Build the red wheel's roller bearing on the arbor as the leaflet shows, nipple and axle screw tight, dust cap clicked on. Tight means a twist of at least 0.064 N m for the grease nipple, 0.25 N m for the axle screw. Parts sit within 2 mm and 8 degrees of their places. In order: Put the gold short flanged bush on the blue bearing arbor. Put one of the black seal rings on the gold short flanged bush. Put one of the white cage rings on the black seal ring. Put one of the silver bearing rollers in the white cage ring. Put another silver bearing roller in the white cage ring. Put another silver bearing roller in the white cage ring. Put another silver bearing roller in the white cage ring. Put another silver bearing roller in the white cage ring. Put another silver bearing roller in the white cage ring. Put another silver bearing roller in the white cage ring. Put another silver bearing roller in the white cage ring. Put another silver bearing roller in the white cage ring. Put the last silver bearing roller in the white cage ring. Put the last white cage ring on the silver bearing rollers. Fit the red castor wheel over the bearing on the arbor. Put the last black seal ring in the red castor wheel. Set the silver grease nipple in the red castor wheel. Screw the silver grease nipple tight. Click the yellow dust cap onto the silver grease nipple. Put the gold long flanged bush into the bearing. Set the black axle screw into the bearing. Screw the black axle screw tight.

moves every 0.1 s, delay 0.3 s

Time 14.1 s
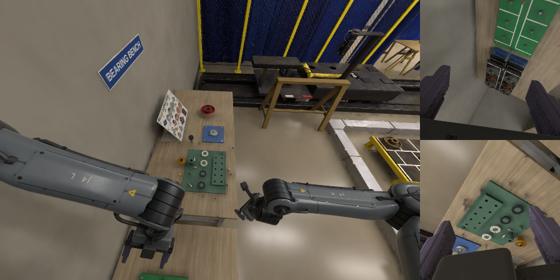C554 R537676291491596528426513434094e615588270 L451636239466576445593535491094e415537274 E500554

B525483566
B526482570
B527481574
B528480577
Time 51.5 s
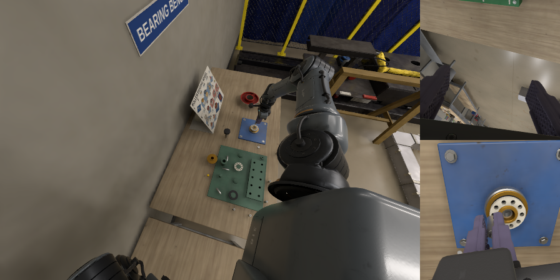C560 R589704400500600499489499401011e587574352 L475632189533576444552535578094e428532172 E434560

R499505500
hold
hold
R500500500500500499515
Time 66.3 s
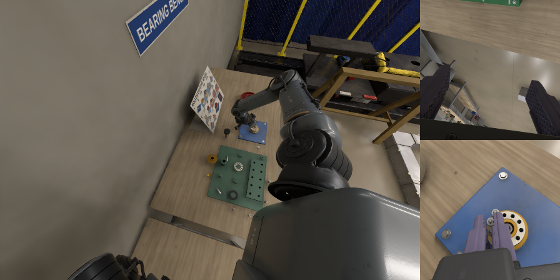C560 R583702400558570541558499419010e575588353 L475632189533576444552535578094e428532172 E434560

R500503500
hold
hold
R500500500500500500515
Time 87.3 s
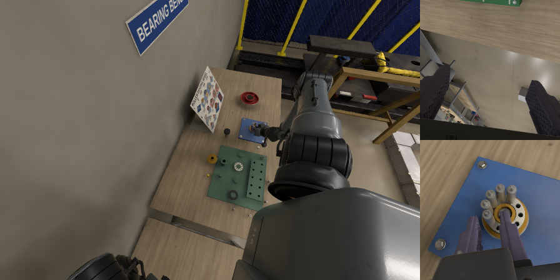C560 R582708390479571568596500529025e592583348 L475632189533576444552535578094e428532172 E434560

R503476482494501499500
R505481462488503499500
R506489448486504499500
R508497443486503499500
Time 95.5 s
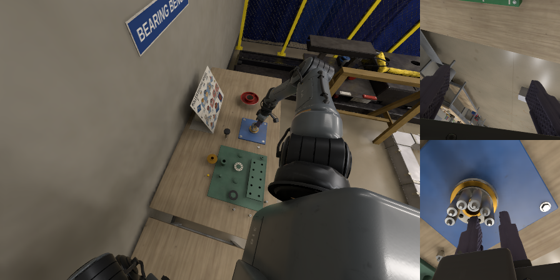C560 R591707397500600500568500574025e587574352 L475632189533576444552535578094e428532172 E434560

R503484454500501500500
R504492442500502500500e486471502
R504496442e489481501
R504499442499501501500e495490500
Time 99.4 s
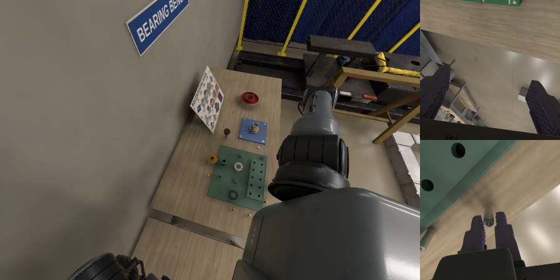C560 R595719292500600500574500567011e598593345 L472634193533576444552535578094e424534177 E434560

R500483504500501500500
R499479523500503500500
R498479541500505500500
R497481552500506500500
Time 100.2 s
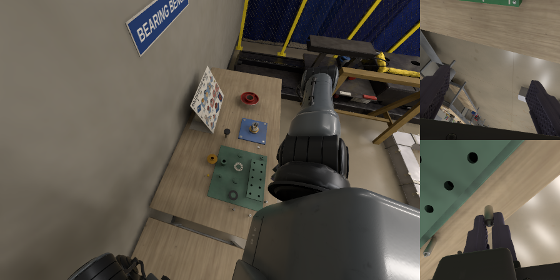C560 R594708310500600500579500561011e587573355 L472634193533576444552535578094e424534177 E434560

R497490558500505500500
R497490558500505500500
R497490558500505500500
R497491557500505500500
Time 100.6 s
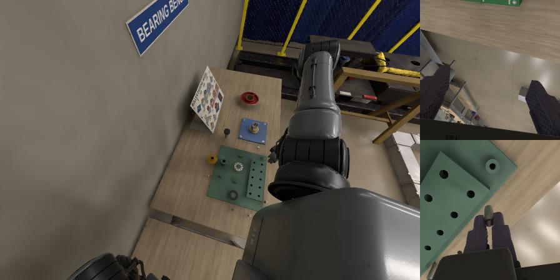C560 R593702335500600500583500555011e579560358 L472634193533576444552535578094e424534177 E434560

R497492558500504500500
R497493558500505500500
R497493558501505500500
R497495558501505500500
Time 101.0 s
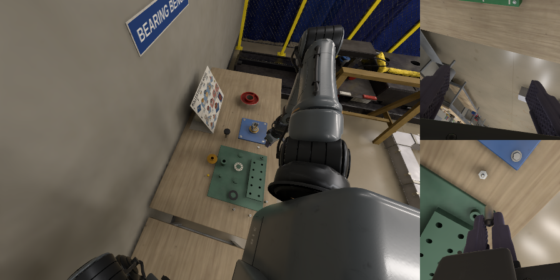C560 R591698361500600500587500548011e576554358 L472634193533576444552535578094e424534177 E434560

R497498556500506500500e503513501
R498507544500505500500e504520501
R499516528501504500500e508525500
R500523512e512529499
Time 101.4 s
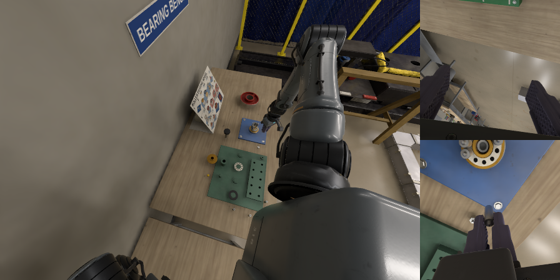C560 R590696390499600500592501540011e577557358 L472634193533576444552535578094e424534177 E434560

R500525504
R499516500
R499505500
hold
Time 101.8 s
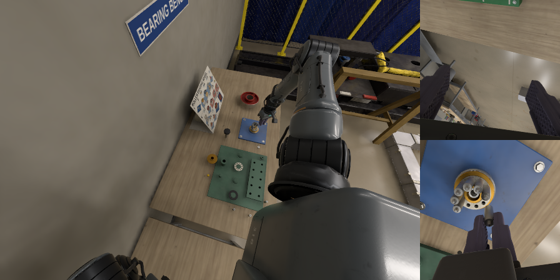C560 R593701393499600500593501537011e585566353 L475632189533576444552535578094e428532172 E434560

hold
R499502500500500499500
R498504501
R498504501
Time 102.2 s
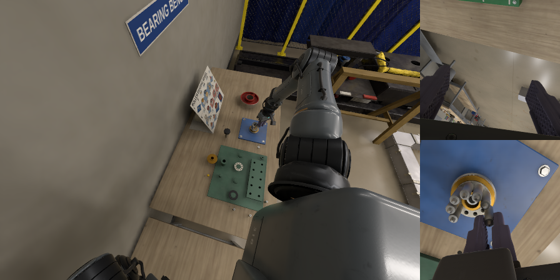C560 R592703393500600500593500537011e585567353 L475632189533576444552535578094e428532172 E434560

R499504501
R500505500
R500505499
R500503500
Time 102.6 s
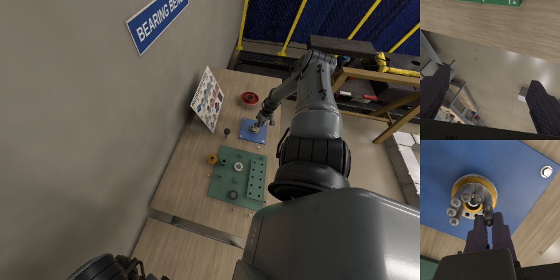C560 R592705393500600500593500537011e586570352 L475632189533576444552535578094e428532172 E434560

hold
hold
R500500500500500500514
hold
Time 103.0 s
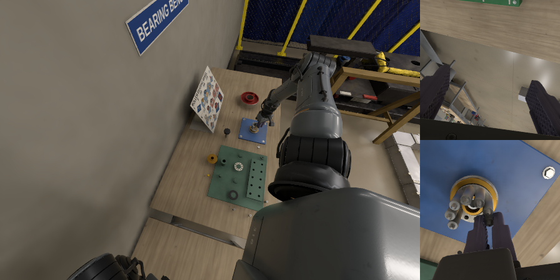C560 R592707393500600500593500537011e587571352 L475632189533576444552535578094e428532172 E434560

hold
hold
hold
hold
R500498500
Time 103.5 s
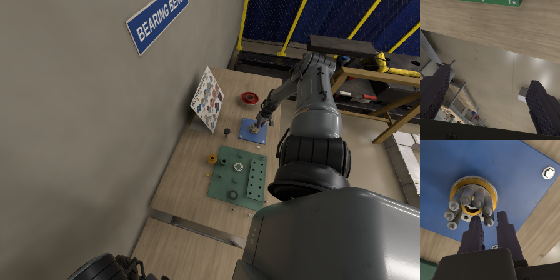C560 R592707393500600500593500537025e587571352 L475632189533576444552535578094e428532172 E434560

R500487499
R499476495500499500500
R498476476500497500500
R496484454500495500500
R496493442499495500500
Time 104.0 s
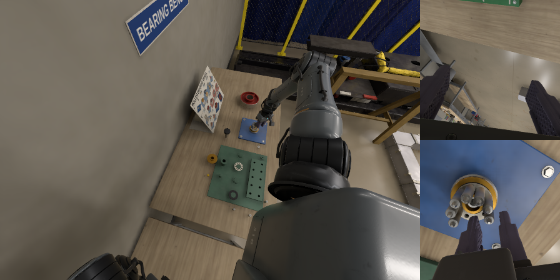C560 R588701399500600501593499538025e580563359 L472630194534576444551535579094e425531177 E434560

R495497441499495500500
R495499442500495500500
R495501442500496501500
R495502441499496500500
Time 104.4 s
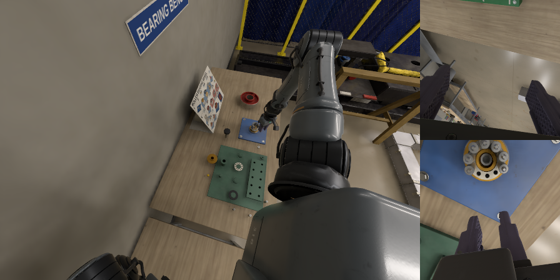C560 R590696370501600501590499544025e579553354 L475632189533576444552535578094e428532172 E434560

R495503441499495500500
R495504442500495500500
R496504442500496500500
R495505442499496500500
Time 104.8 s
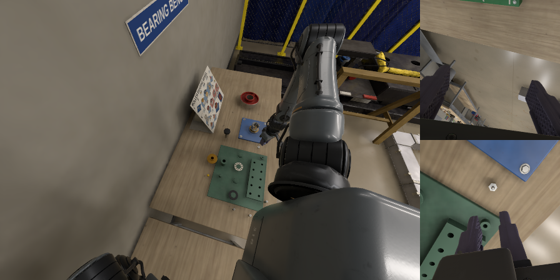C560 R587697344500600500586499551025e579552354 L475632189533576444552535578094e428532172 E434560

R495506442499496500500
R496506442500496500500
R496506442500496501500
R495507442500496501500
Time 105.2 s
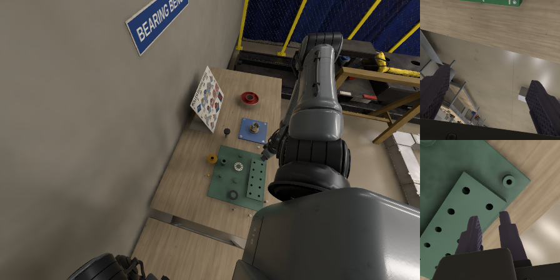C560 R585699318501600500583499556025e584561353 L475632189533576444552535578094e428532172 E434560

R495508442500495500500
R495509442500495500500
R496510444500495500500e530548470
R497512453500495500500e527542468
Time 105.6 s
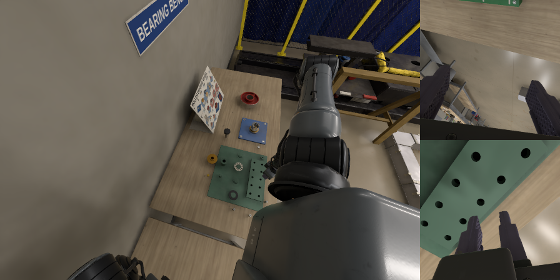C560 R584702296500600500580500561025e594578348 L475632189533576444552535578094e428532172 E434560

R497512464500496500500
R498508480
hold
R500500501
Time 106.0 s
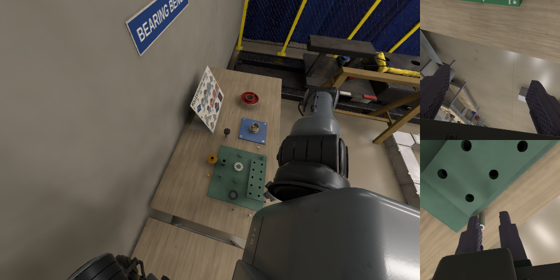C560 R578706277500600500574500567025e601596341 L472630194534576444551535579094e425531177 E434560

hold
R499501500
R500507502
R500513502
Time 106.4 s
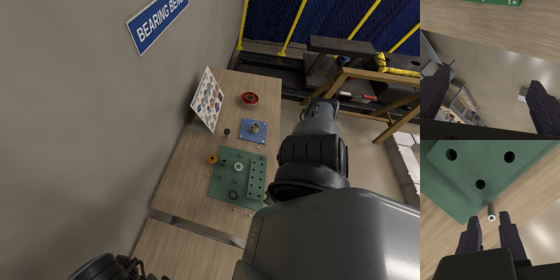C560 R578710275500600500574500567025e602601338 L472634193533576444552535578094e424534177 E434560

R500515501
R500514501
R500512501
R499509500
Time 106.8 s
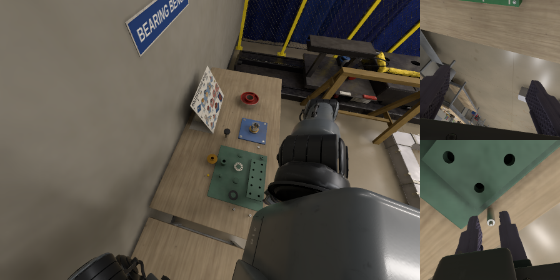C560 R578715275500600500574500567025e602603337 L472634193533576444552535578094e424534177 E434560

hold
R500501500
R501500500500499500500
hold
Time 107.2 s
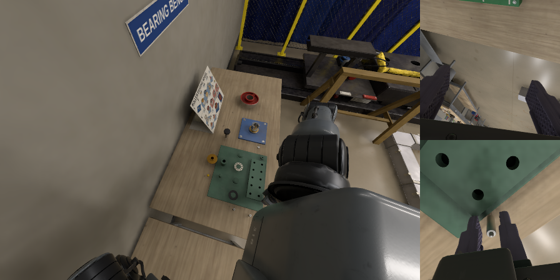C560 R578719275500600500574500567025e602605336 L472634193533576444552535578094e424534177 E434560

hold
R500500500500500500475
hold
hold
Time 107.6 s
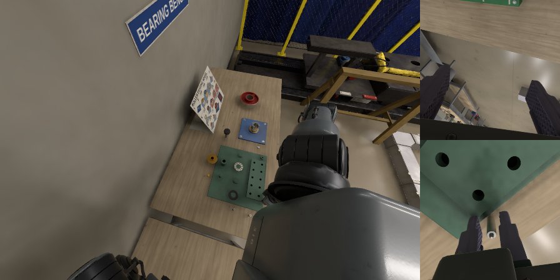C560 R578719275500600500574500568025e602605336 L472634193533576444552535578094e424534177 E434560

hold
hold
hold
R500498500
R500491500
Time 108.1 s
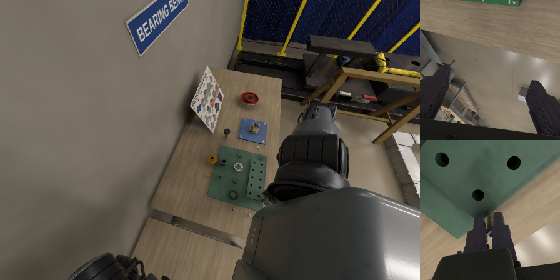C560 R578719275500600500574500568011e602605336 L472634193533576444552535578094e424534177 E434560

R500482503500498500500
R501477518500488500500
R502477534500478500500
R503480548500473500500
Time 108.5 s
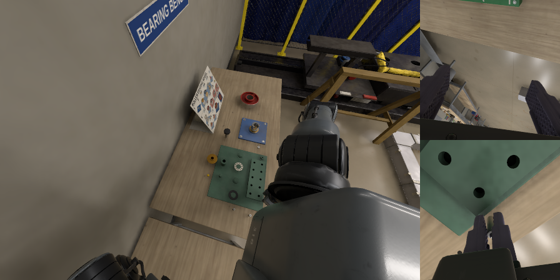C560 R578711277500600500573500569010e601599339 L472631194534576444551535579094e425531177 E434560

R504484555500472500500
R504487559500473500500
R504488559499474500500
R504490559500475500500
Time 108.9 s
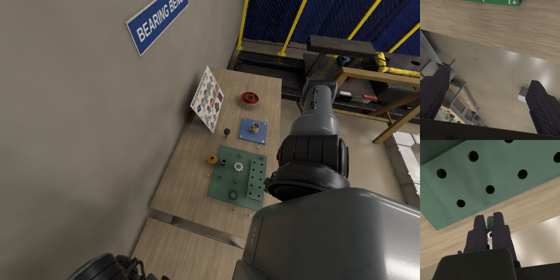C560 R580706295500600500542500591010e592583351 L472634193533576444552535578094e424534177 E434560

R504491560500475500500
R504491559500475500500
R503491560500476500500
R504492560500476500500
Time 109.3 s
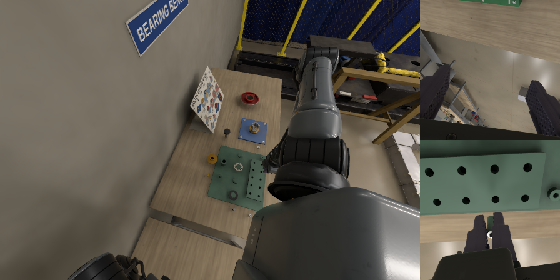C560 R581701321500600500504500600010e581564358 L472634193533576444552535578094e424534177 E434560

R504493560500475500500
R504494560501475500500
R504494560501475500500
R504494560500475500500
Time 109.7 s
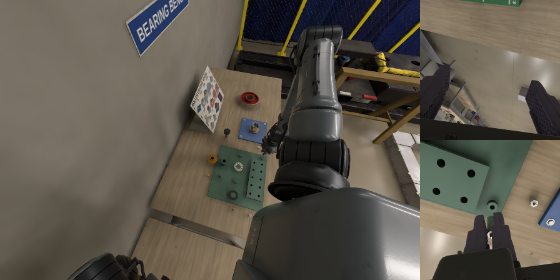C560 R583698348500600499466500594010e574553358 L472634193533576444552535578094e424534177 E434560

R504496560500474500500
R504498560501472500500
R504500557501471500500e499515503
R503508542501476500500
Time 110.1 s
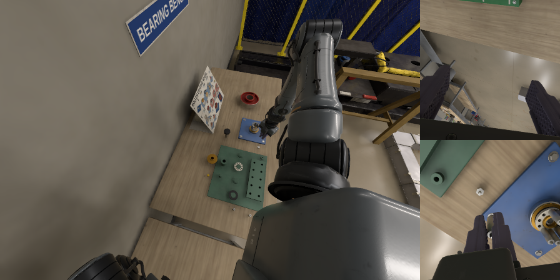C560 R585695374500600499433500574010e572552359 L472634193533576444552535578094e424534177 E434560

R502516524500482500500
R501523509
R500525503501498500500
R500517500
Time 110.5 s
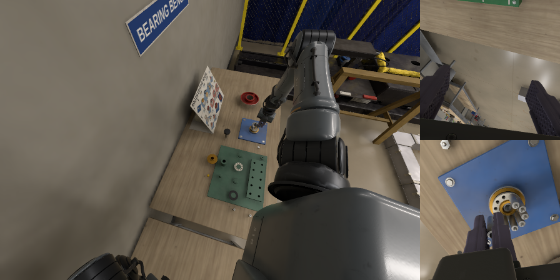C560 R589696388499600499410500545010e577558355 L475632189533576444552535578094e428532172 E434560

hold
hold
hold
R499502500499500501500
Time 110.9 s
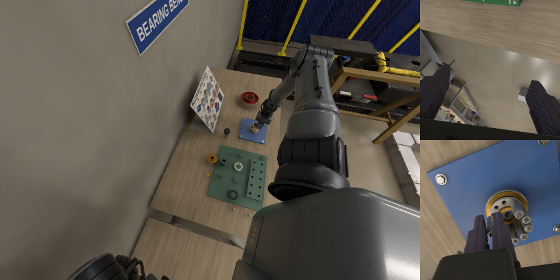C560 R586702395499600500410499543010e578564360 L472630194534576444551535579094e425531177 E434560

R498504501498500502500
R498505501
R499505501
R500505500
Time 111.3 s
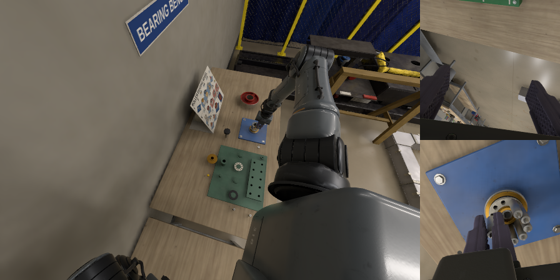C560 R589704389498600499410499543010e583567354 L475632189533576444552535578094e428532172 E434560

R500504500
R500503500
hold
hold
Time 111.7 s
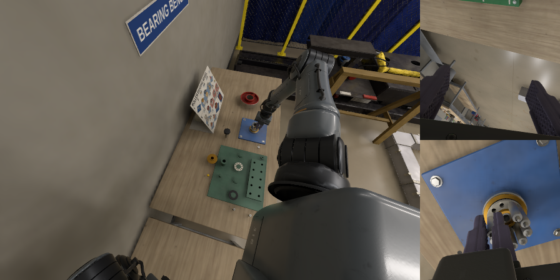C560 R589707390498600498410499543010e585569353 L475632189533576444552535578094e428532172 E434560

hold
R500500500
hold
hold
hold
R500500500500500500515
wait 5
R500495500
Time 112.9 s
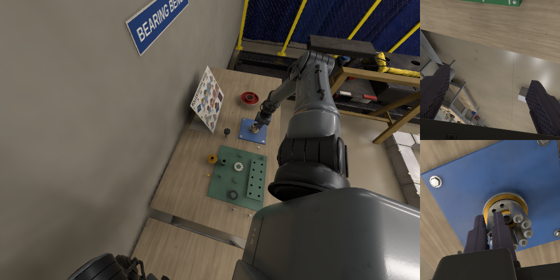C560 R589707390498600498410499543012e585569353 L475632189533576444552535578094e428532172 E434560

R500484500499501500500
R499477494497506499500
R495479479494518499500
R491485462492528498500
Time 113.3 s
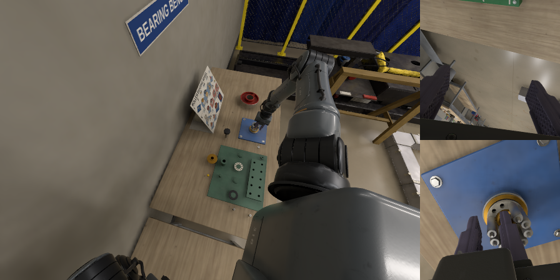C560 R589705389498600498410499543025e582566354 L475632189533576444552535578094e428532172 E434560

R489491450490531496500
R488494445490531495500
R487497442491530494500
R487499441491529494500
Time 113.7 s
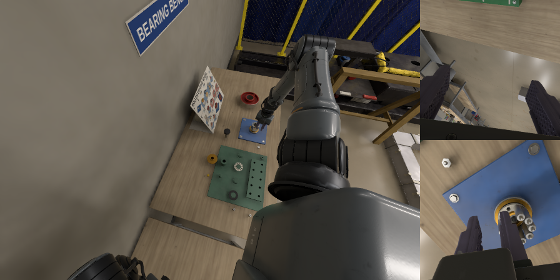C560 R586697378499599490427506568025e577556355 L475632189533576444552535578094e428532172 E434560

R487499441491528493500
R487500442491527492500
R487501442491527492500e503505500
R487502441491526491500e502507501
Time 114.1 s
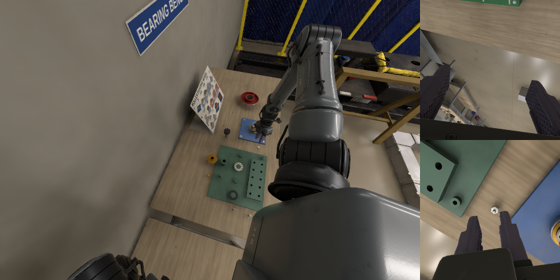C560 R580695352500597476466522591025e577552354 L475632189533576444552535578094e428532172 E434560

R487502442492526490500e506512500
R487502442492525489500
R487503442492525488500
R487504442492525488500
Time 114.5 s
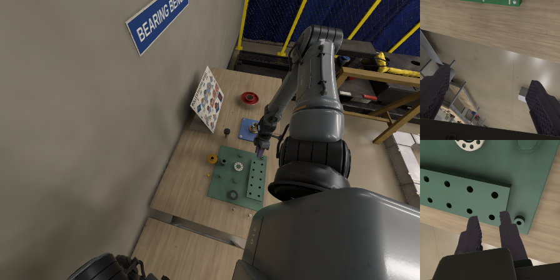C560 R575696326500593464508536593025e579555354 L475632189533576444552535578094e428532172 E434560

R487504442492524487500
R487504442492524486500
R487504442492524485500
R488505442492524484500
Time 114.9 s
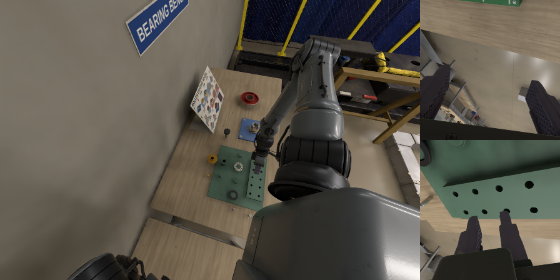C560 R569698300501588453549541577025e585566353 L475632189533576444552535578094e428532172 E434560

R487506443492524483500
R487506443492524482500
R487507445492524480500
R489509452492522480500
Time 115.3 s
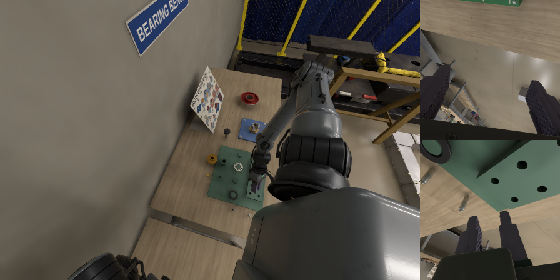C560 R563700272502581441584530544025e591584348 L475632189533576444552535578094e428532172 E434560

R492509465493519482500
R496507479495514486500
R498504492497507493500
R499501498499502498500
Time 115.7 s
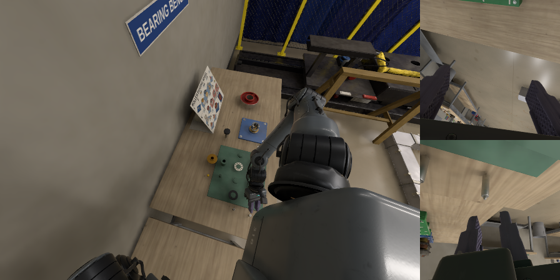C560 R558704251503573431599506511025e595603339 L475632189533576444552535578094e428532172 E434560

hold
hold
R501507501
R501514501
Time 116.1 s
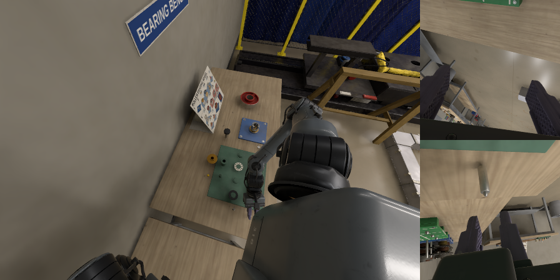C560 R554703254503571429600500504025e591604344 L472630194534576444551535579094e425531177 E434560

R500515500
R500514500
R500512501
R500509501
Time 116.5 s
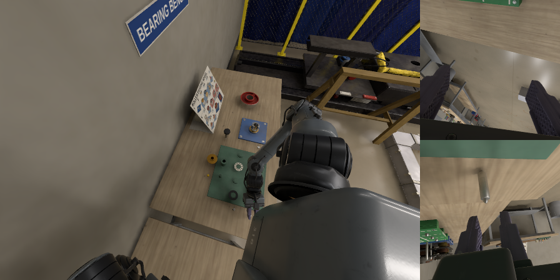C560 R558709249503571429600500504025e595609336 L475632189533576444552535578094e428532172 E434560

hold
R500501500
hold
hold
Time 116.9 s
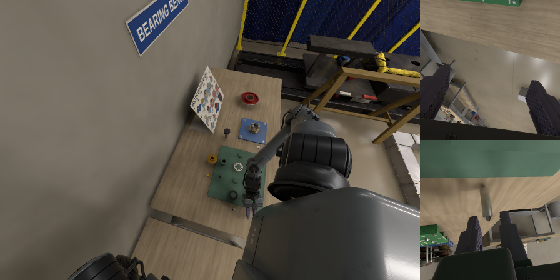C560 R557713249503571429600500504025e594611334 L475632189533576444552535578094e428532172 E434560

R500500500500500500475
hold
hold
hold
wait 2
